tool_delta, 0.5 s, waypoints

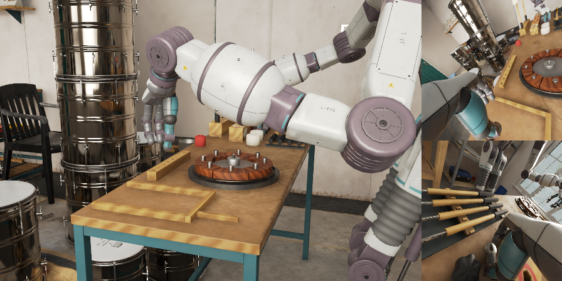R 223 382 1822, -9 100 -1, 15 0 -99, 13, tips 24 34 133, 26 81 135, 9 55 82. L -123 225 1004, 0 100 0, 49 0 -87, 57, tips 21 -19 153, 34 -96 155, 9 -97 155. Camera 390, 0 22 98, 100 -1 0

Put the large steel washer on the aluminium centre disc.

R494509433500500500487t500503499i500497499m500500500 L500500500500500500499t500501500i500500500m500500500
